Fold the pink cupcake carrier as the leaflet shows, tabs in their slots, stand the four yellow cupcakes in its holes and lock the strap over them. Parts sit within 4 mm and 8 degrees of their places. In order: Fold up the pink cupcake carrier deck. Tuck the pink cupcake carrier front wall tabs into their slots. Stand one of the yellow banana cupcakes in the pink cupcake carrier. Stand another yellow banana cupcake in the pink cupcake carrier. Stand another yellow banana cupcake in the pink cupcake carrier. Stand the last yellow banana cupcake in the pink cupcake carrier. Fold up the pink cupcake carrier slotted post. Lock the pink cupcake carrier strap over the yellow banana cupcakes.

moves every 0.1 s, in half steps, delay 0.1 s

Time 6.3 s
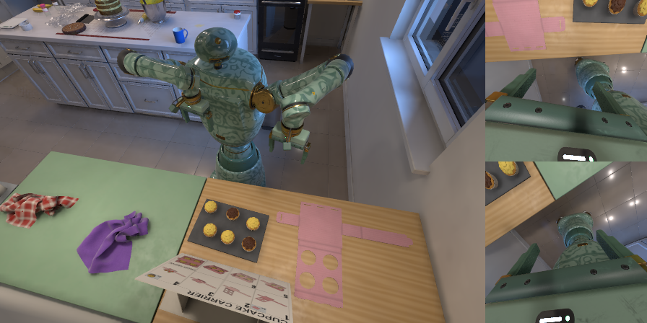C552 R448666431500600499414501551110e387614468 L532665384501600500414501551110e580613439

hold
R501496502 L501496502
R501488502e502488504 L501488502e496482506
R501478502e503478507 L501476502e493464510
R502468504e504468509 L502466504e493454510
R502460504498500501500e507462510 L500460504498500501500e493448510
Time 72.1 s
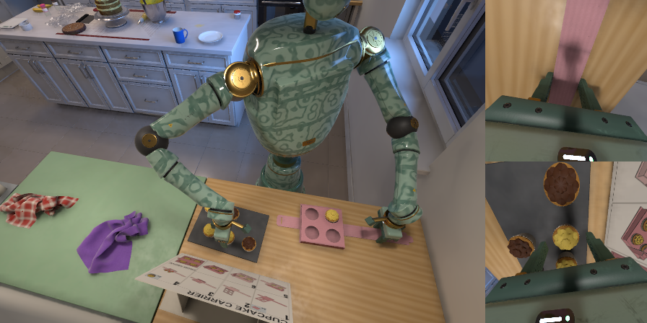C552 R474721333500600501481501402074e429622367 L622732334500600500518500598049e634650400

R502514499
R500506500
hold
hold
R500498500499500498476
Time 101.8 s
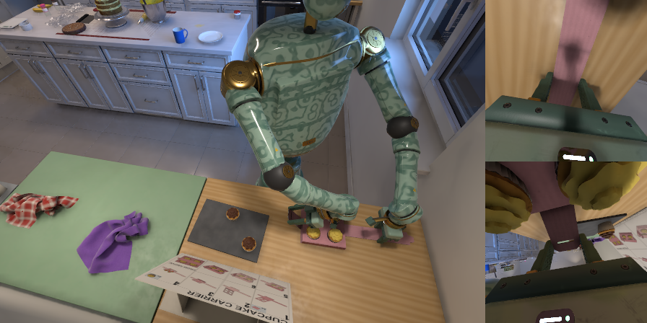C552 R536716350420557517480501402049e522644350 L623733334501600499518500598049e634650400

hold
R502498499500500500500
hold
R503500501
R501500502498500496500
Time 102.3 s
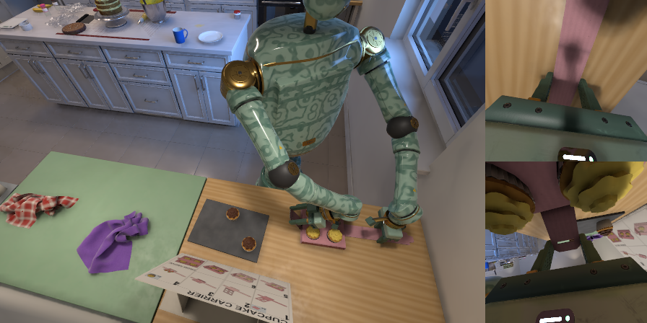C552 R536716350419556516481501402049e523644351 L623732334501600499518500598049e634650400

R497504504497500484500
R493506503495500469500
R489510501492500460500
R487512501493500457500
R489510501493502461500e408516492
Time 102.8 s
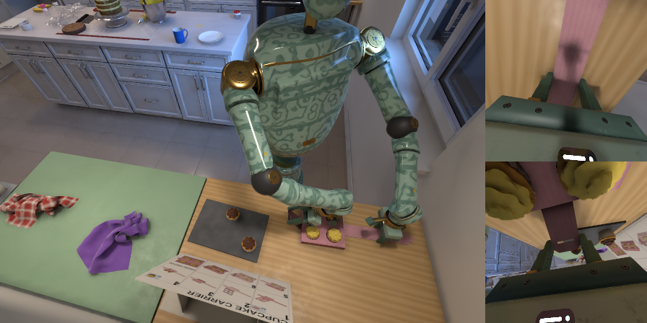C552 R534718350438577512482500402049e504644344 L622732334500600500518500598049e634650399

R494508501496502469514
R496504500498502481512
hold
hold
hold
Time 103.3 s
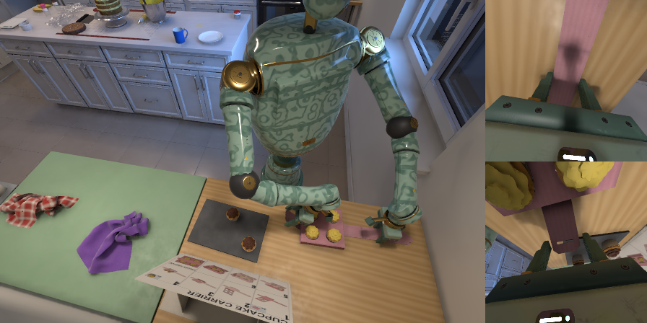C552 R533719350450586510481500402062e494646344 L622732334500600500518500598049e634649399

hold
R495502503498500490500
R486502504496500478500
R475504507493500461500
R468506508491500447497
R468504506488500442507
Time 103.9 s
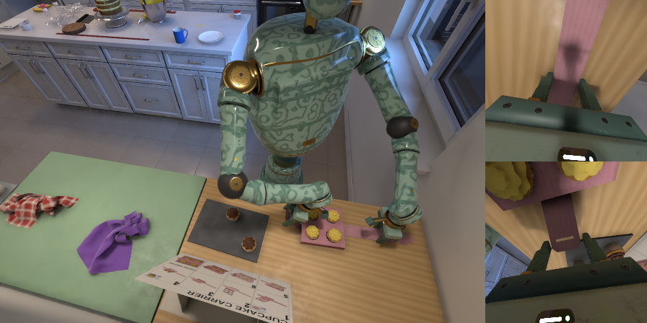C552 R529720351471595506481501402061e473647348 L622733334500600500518500598049e634649399

R476504505487500440482
R496514502489500439500
R515524499489500439475
R525520497489500448500
R529508495491500458500
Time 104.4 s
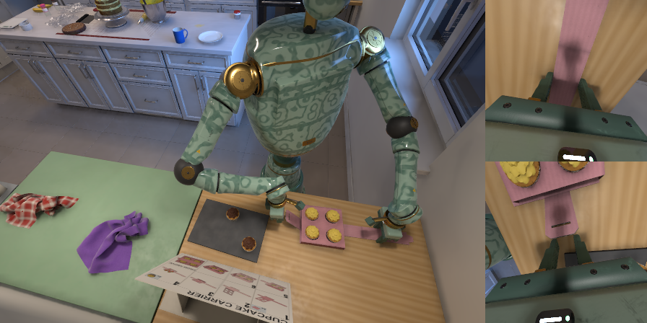C552 R528725351525597496481501402030e447646362 L622732334500600500518500598049e634649399

R534494493494500474500
R537482489
R542486491502500508500
R543496493504500518503
R533500495504500518500
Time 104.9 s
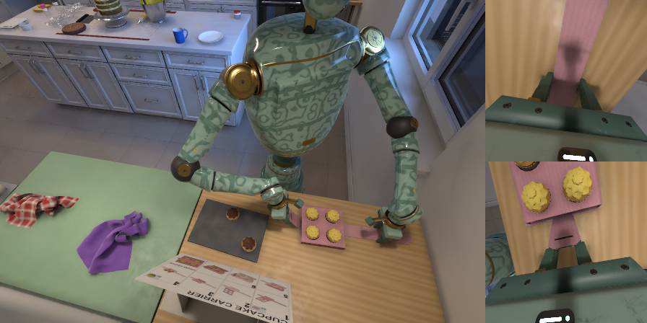C552 R538722349536593494482500402030e453649360 L622732334500600500518500598049e634649399

R522500499503500512531
R512500501501500506500
hold
hold
hold
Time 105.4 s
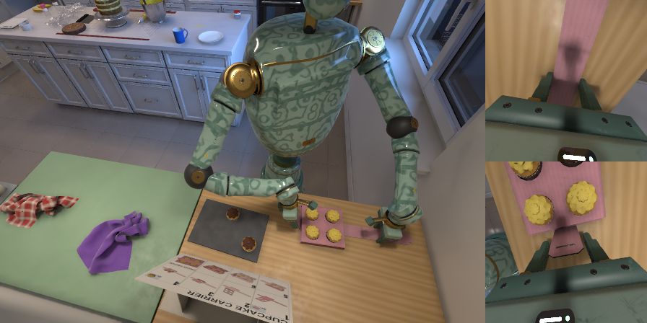C552 R542722349528596495482500402064e458651358 L622732334500600500518500598049e634649399

R500502500498500490500
R504504498497500479500
R506506499495500471500
R505506497494500468500
R505504497493500466500
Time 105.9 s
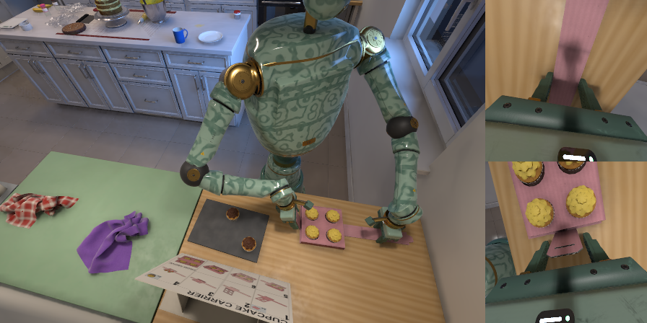C552 R543724348543590493482501402064e451651362 L622732334500600500518500598049e634649399

R504502498494500468500
R503502501496500478500
R503500501497500488460
R500500500497500495460
R498500501499500498460
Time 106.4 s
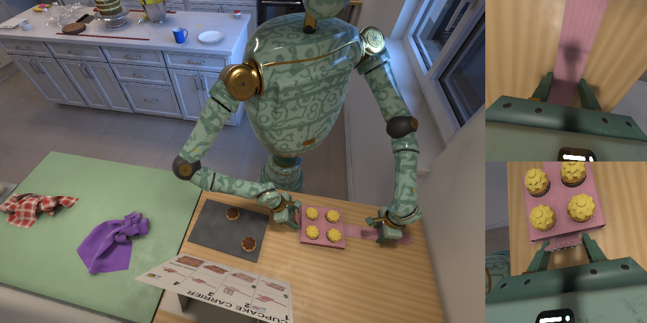C552 R544725348561579489482500402049e447651367 L622732334500600500518500598049e634649399

R500500500500500500490
R500500500500500500490
R500500500500500500490
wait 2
L498490501498500492500
L497478499496502482500
L496468500495502476500
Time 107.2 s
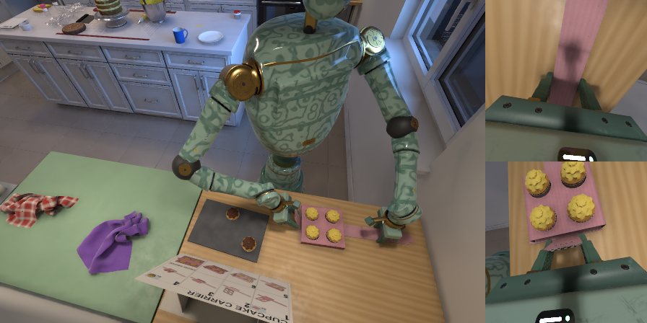C552 R544725348561578489482500402049e446651367 L622731334505600499518500598049e635649400

L494462501493502470500
R501500502500500500500 L492458502493500466500
L490454502492500464500
L484454503494502463500
L480454505494502463500e476488478
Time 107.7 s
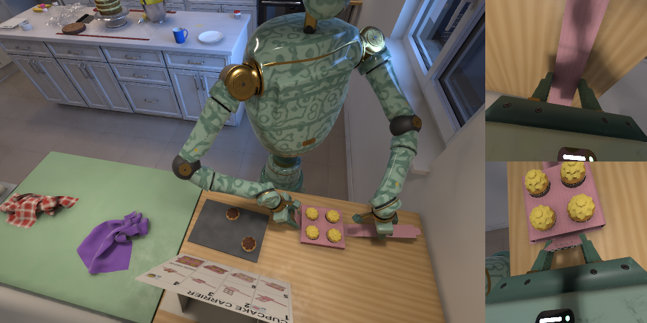C552 R544725348561579489481500402049e447651367 L620720334536593492518501598049e634647397

L476456505493500461500
L475460503493500461500
L474464506493500461500
L470466507493500461500
L468468506494502463500
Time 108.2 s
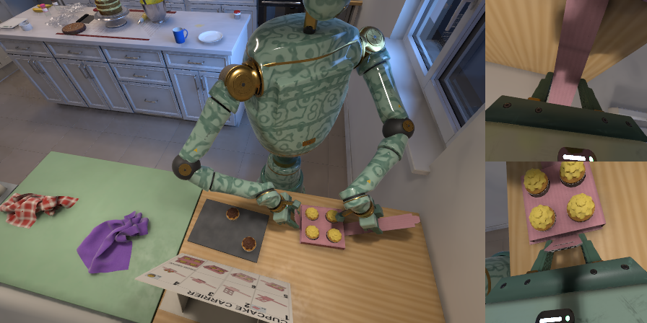C552 R544725348561579488481500402049e446651367 L613709336568572487518501598049e621646392

L469474504495502469514
L481484502496502482500
hold
hold
hold
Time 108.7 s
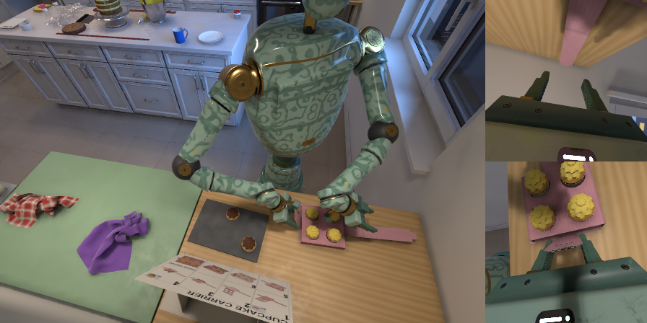C552 R544725348561578489481500402049e446651367 L608704336580558484519501598063e614648391

hold
L498498505496494506500
L502498508490484516490
L515506513479472530500
L532514516471462542489
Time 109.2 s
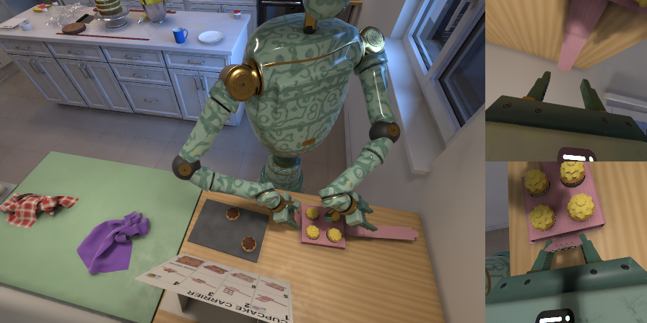C552 R544725348561578489482500402049e446651367 L608704337576564487511508599053e619648392

L543522517466456551500
L551526516462450555488
L553524515463450557500
L554522512463450557488
L555520509461450558500
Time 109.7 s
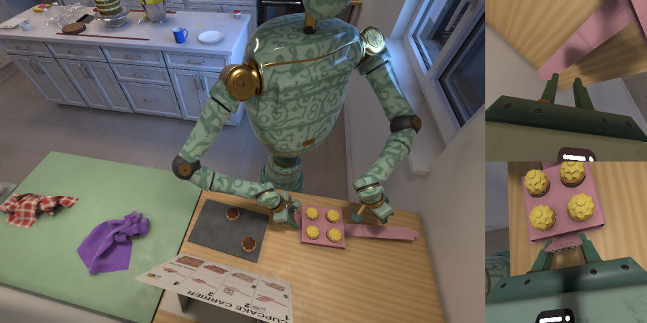C552 R544725348561578489482500402049e446651367 L621711342542590487457532584018e645650407

L557520509461450558491
L558520506461450558500
L552520502462452555493
L542522500469460548500
L529528500476468538500
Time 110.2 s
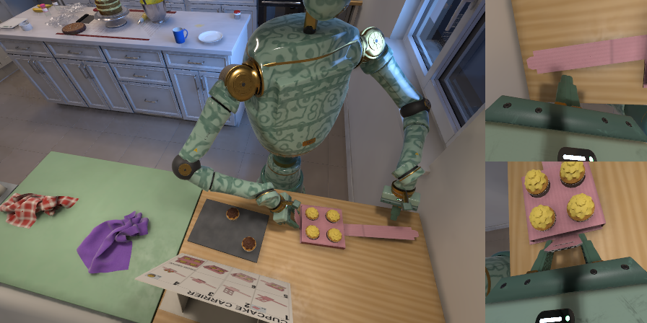C552 R544725348561578489482500402049e446651367 L636716343503593463411519541000e661652431

L514542496479474530500e501516535
L501552493482480524500
L497550493486486518500
L497542493491490513500
L496526497494494507500
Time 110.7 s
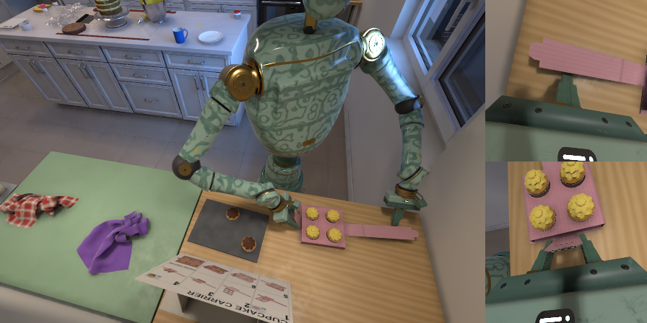C552 R544725348561578489482500402049e446651367 L638727341491585448402502520000e658657436

hold
hold
hold
hold
hold
L499498485
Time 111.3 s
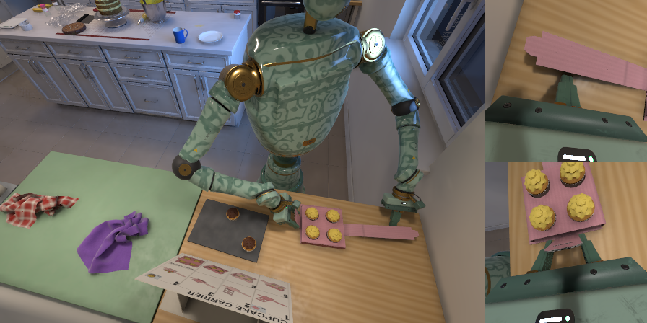C552 R544725348561578489482500402049e446651367 L638730341490584446402500519000e657658436

L496496473
L490482478
L483468492
L477458498
L469454499
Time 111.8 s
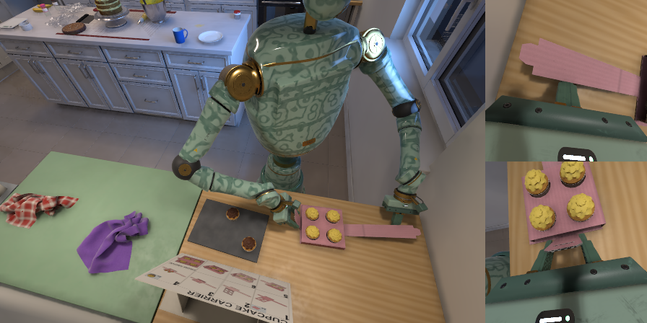C552 R544725348561578488481501402049e446651367 L635723337490584446402500519000e657657433

L461452501502500504500
L455454503503500505500
L454458506502500510500
L458464509502500514500
L455464512507500519500
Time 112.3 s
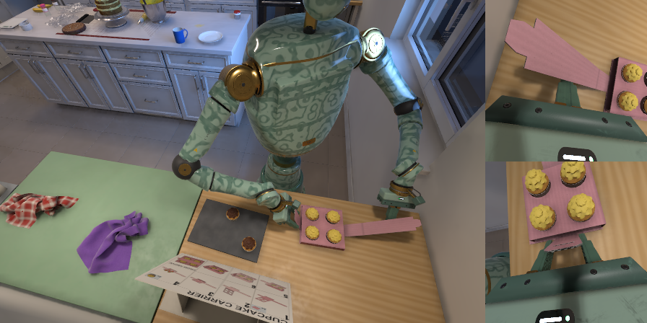C552 R544725348561578488480501402049e446651367 L623711338484584448402493518000e658656433

L450464512509502524514
L446466512512502530507
L444470513515502533500
L447476509520504533500
L452482505523506529537
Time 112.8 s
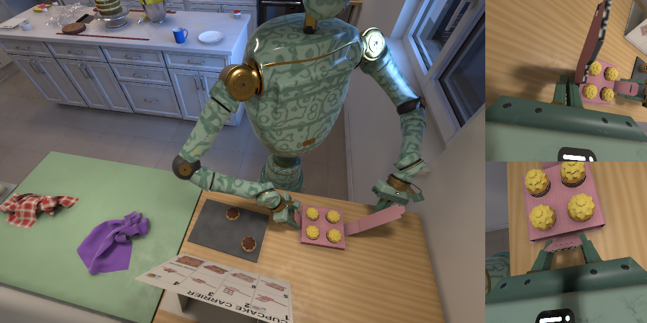C552 R544725348561578489481501402049e446651367 L609703341461583459408465517004e659654430

L455490499526510517500
L455500493529514504540
L455504494531514495530
L455504499530514488540
L456510501530514484526
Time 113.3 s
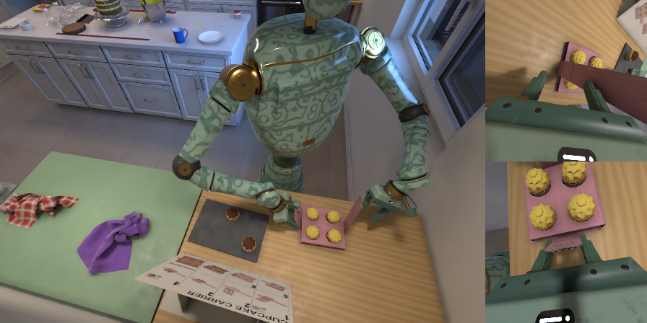C552 R544725348561578489482500402049e446651367 L597703340456589486411458517090e651650414

L454516502529514482519
L450524506522510481500
L446528508514506482500
L452528507507504488500
L463524506501502493500
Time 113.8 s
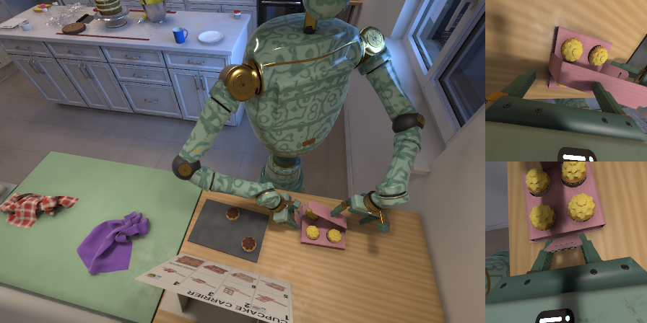C552 R544725348561578489482500402049e446651367 L584710341470595506406469518109e637648400

L480516505498500496500
hold
hold
hold
L511506499500500500497
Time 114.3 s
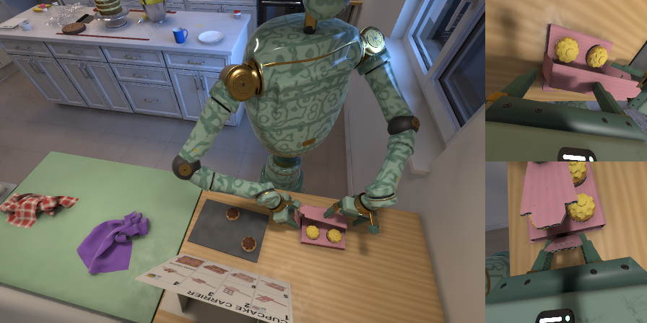C552 R544725348561578489482500402049e446651367 L581712342471596506406471518109e635649399

L522512496500500504470
L524516495502500514500
L518518496503500521492
R502498499502500508500 L510514498504500518500
R504496500504500518500 L504508500503500512500
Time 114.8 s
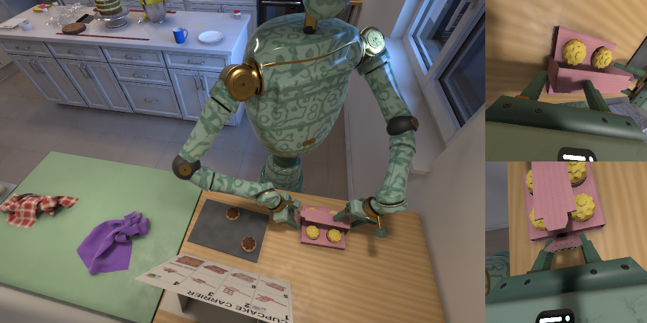C552 R544724348559580489482500402049e447651366 L586715340460591508410459517071e636651402

R508498498506500526500 L501504502
R513498499506500532500 L502502504499500498500
R513500499507500534500 L501502502498500496500
R510500498505500531500 L501502502498500496500
R508500498504500522500 L497502504500500496500
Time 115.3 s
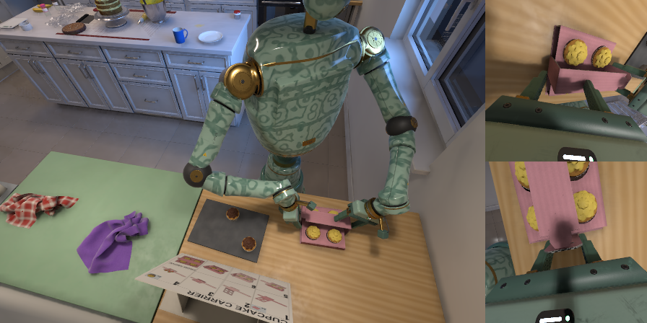C552 R546724348535594494481501402049e459653359 L587716341459591508411458517071e636652402

R508500498502500514514 L494504505500500496500
R506500499502500508513
hold
hold
R498502501499500498500
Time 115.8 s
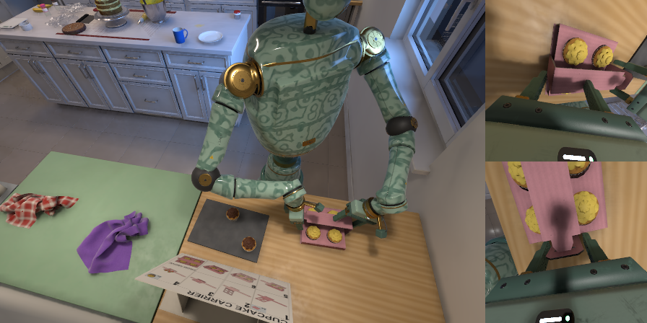C552 R547724347528596496481501402062e463653357 L586716341461592508410460517071e636652402

R492510502497500495500 L498498501499500498500
R485516505499500494488 L496498500
R478518506500500500500 L494498501498500496500
R477516507502500508490 L492500502500500496500
R482510504502500514500 L494500501500500496500
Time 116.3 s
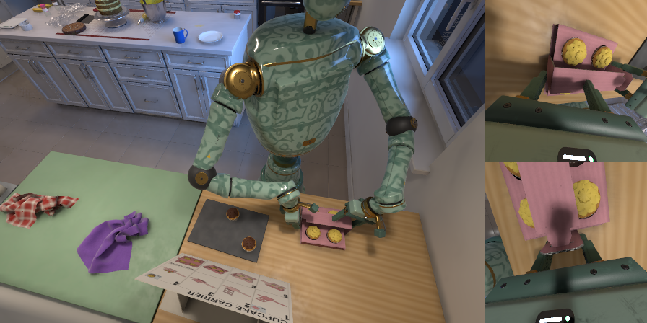C552 R543728348528596495482501402040e460654359 L585716341463593507409462517071e635652402

R487502501503500516496 L494500501497500495500
R494500501503500512500 L494500501497500495500
R496500502502500508500 L495500503500500496500
L495498503500500496500
R498498501501500502500 L495500503500500496500
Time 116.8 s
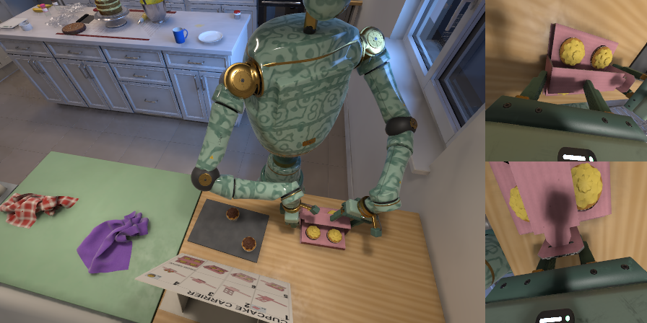C552 R541728349518598497482500402036e463653357 L583716342467594507407466518071e635651401

L494500501497500495500
L496500500497500495500
L496500502500500496500
L496502502500500496500
hold
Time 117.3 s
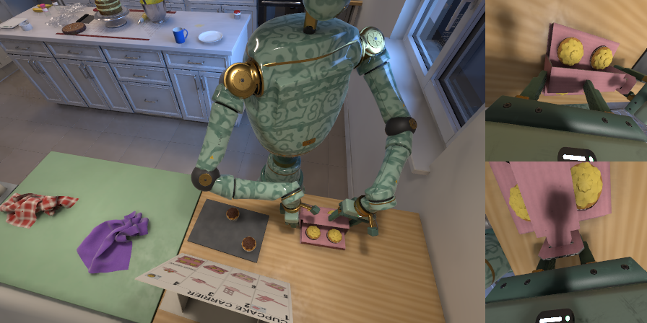C552 R541728349518598497482501402036e463653357 L582716342471596506406470518071e634651400

hold
hold
R503498501501500506500
R506498499501500511500
R508496498502500514500
R508494498504500518500
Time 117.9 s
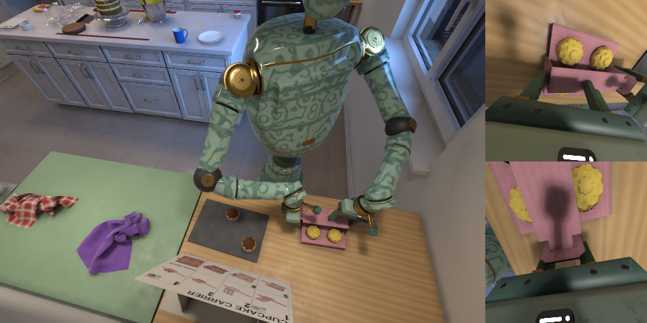C552 R542728348513599498481500402036e467654355 L582716342471596506406471518072e634651400

R508494498503500516500
R509496500502500510500
R509498500501500506500 L501502502500500500500
R508498498501500506500
R506498499 L499502503500500500500
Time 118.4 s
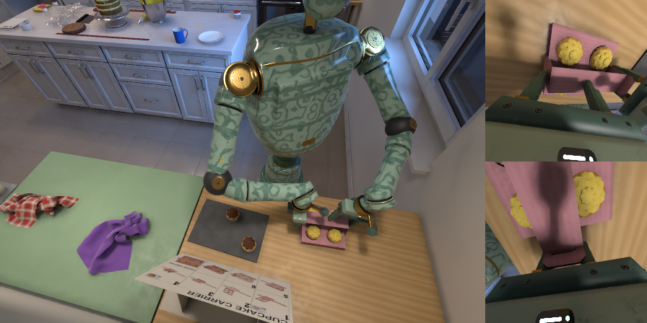C552 R543727348502600500481500402036e474654353 L582716342471595506406470518071e634651400

L496502502501500502500
hold
R502498499 L495502503499500503500
R504500498 L495500503500500504500
L495500503
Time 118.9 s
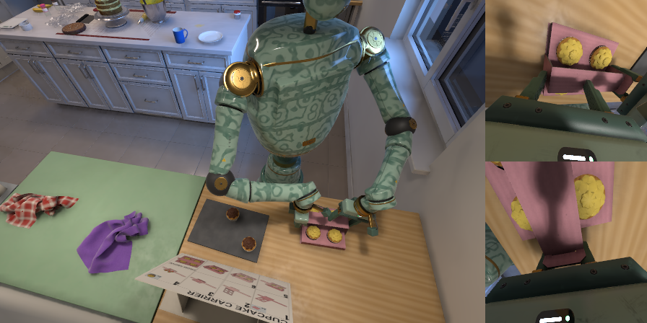C552 R544727348501600500481501402036e475654352 L582716342469595506407469518072e634651401

hold
hold
R488500503 L504486500
R474496506500500500522 L514468498
R463478511 L525440493
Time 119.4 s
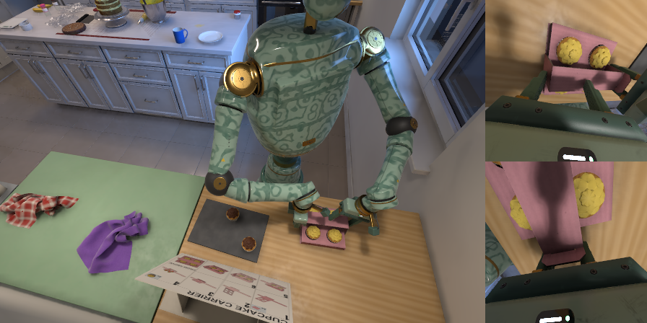C552 R542726348501600500481500402053e472653353 L583713342468595506407468518071e636650401

R458454513501500502527 L532420487
R457430511 L536414487
R459414511 L539422488
R464410508 L529444495
R470420507 L513468500
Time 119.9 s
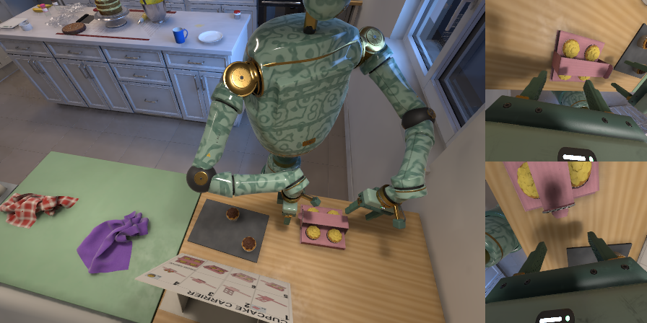C552 R531707351501600500481500402080e459643350 L592693339468595506407468518071e645640399

R480444505 L505486502
R488470503
hold
hold
hold
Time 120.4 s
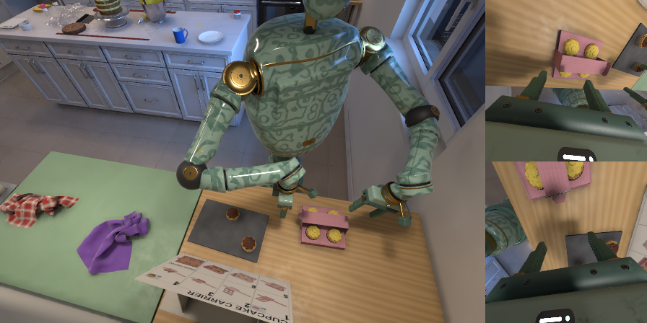C552 R528699352501600500481501402080e456638349 L593691339468595506407467518071e646639399

R500498500
hold
hold
hold
hold
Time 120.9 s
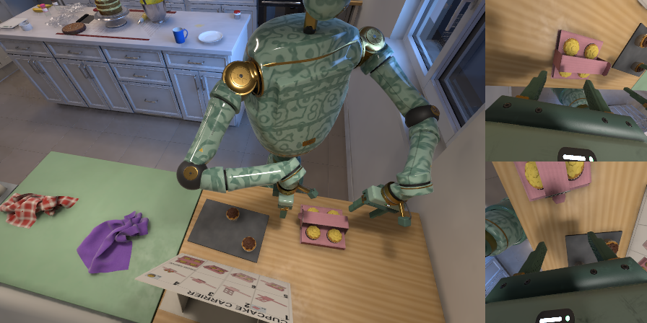C552 R528699352501600501481501402080e456638349 L593691339468595506407468518071e646639399

hold
hold
hold
hold
hold
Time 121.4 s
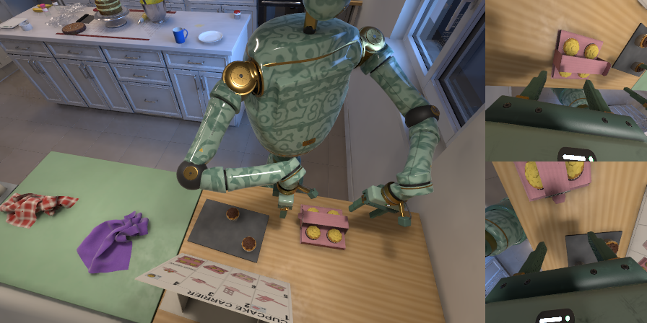C552 R528699352501600501481501402080e456638349 L593691339468595506407468518071e646639399

done
